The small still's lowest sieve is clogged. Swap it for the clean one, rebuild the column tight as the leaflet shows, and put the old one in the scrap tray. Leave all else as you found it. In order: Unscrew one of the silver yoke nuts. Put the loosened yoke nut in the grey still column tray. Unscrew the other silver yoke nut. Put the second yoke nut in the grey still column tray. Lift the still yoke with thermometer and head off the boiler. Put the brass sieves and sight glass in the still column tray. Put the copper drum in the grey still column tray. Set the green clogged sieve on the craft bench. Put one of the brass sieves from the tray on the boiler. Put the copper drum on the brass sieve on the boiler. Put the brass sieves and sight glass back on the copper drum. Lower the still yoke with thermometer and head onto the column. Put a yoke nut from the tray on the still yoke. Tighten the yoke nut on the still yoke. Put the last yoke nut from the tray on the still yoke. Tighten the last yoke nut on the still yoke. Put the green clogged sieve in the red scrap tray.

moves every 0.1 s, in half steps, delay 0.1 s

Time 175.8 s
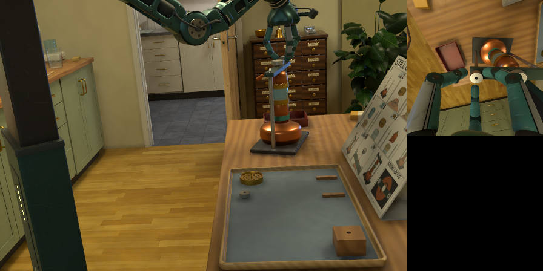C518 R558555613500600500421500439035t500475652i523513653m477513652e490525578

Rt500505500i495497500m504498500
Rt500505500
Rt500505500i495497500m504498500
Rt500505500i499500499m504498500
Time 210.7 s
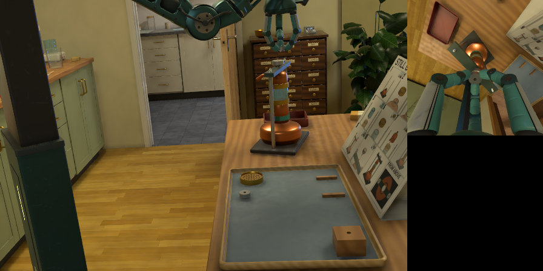C518 R553545594500600501488501401020t500482652i516509652m485509652e495524564

R475514419497532501500
R471516408498532499500
R465520403500532500500
R464520400499532502500
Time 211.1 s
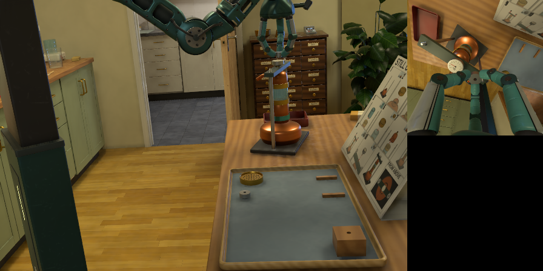C518 R548548576501600500465501406020t500482652i516509652m485509652e488532555

R467526404499528502500
R472532406500524500500
R474542412500516500500
R474548416499510502500
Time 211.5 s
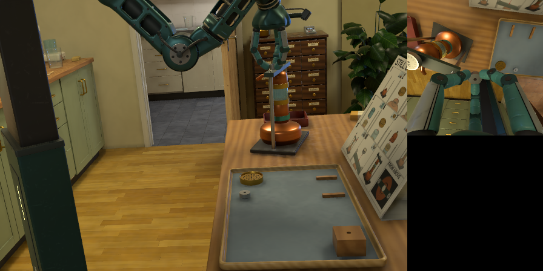C518 R541554556501600501447501415020t500482652i516509652m485509652e480539545

R471554419497508501500
R468556420497508501500
R467556422500508500500
R469558418500508500500
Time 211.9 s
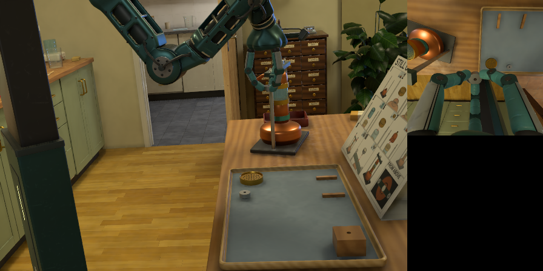C518 R535565539500600500442500418020t500482652i516509652m485509652e471545539

R469558418500508500500
R469556418498508499500
R472556417498508499500i484490490m515493492
R472558415497508501500i484490490m515493492
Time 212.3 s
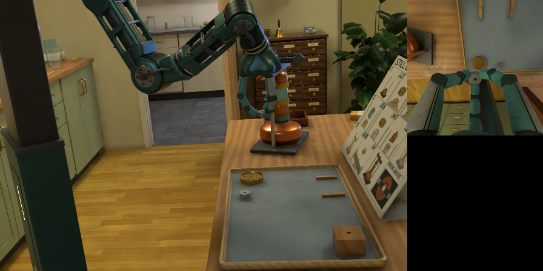C518 R528579520501600500437501422020t500482652i516509652m485509652e463548534

R471558414499510502500i484490491m515493492
R470556416500508500500i484490491m515493492
R471556419500508500500i484490491m515493492
R473556424498508499500i484490491m515493492
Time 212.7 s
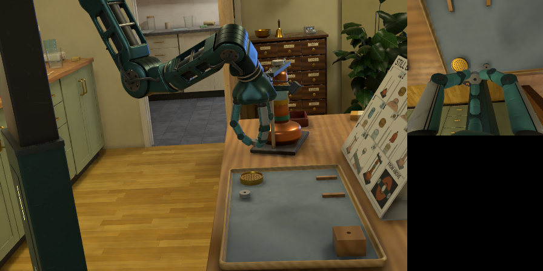C518 R522589504500600501433501426019t500482652i515509652m485509652e459548528

R472558426498512499500i484490491m515493492
R471560428498514499500i484490491m515493492
R475562438498512499500i484490491m515493492
R480564452498510499500i484490491m515493492
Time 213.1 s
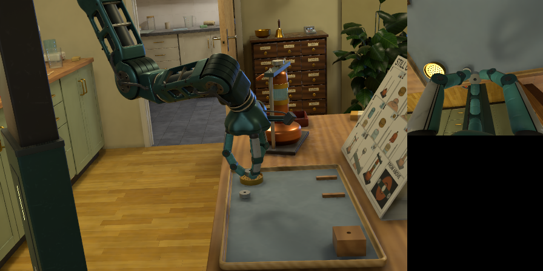C518 R516604488500600501426501432019t500482652i515509652m485509652e457547523

R487556470i484490491m515493492
R495546487i484490491m515493492
R498532499i485490491m515493492
R499520502t500512494i485490491m515493492
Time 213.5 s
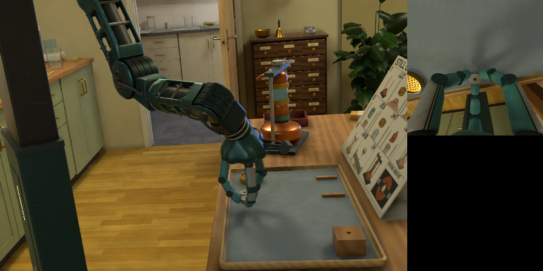C518 R514613484501600500425501434019t500482652i515509652m485509652e457546520

R499508502i485490491m515493492
Ri485490491m515493492
Ri484490491m515493492
Ri484490491m515493492
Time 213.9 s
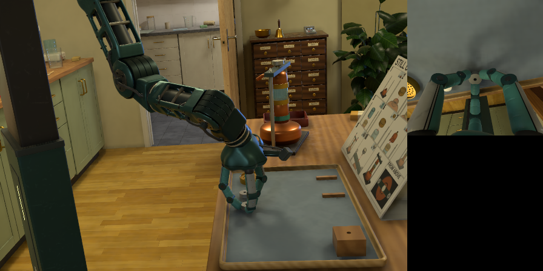C518 R514615484501600500425500434019t500482652i515509652m485509652e457546521

Ri484490491m515493492
R499506502i485490491m515493492
R499510502i485490491m515493492
Ri485490491m515493492
Ri485490491m515493492
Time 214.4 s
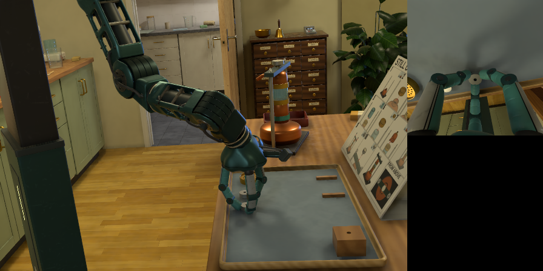C518 R514615484501600500425501434019t500482652i516509652m485509652e457546520

Ri485490491m515493492
Ri485490491m515493492
Rt500509496i488492494m512495495
Rt500503499i496497499m504498499
Rt500499500i501500500m499500500
Rt500499500
Rt500498500i502501500m499501500
Rt500498500i502501500m498501500
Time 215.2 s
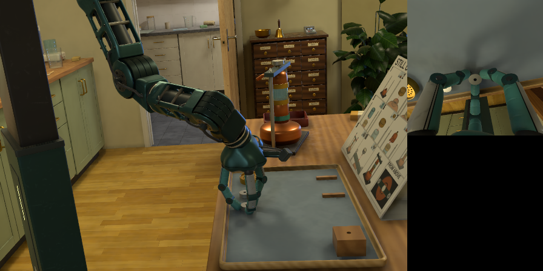C518 R514615484501600500425501434023t500480652i517510652m483510652e457546521

Rt500494500i506504500m494503500
Rt500489500i511506500m489506500
Rt500487501i512507501m488507501
Rt500488501i511506501m489506501
Rt500492501m492505501
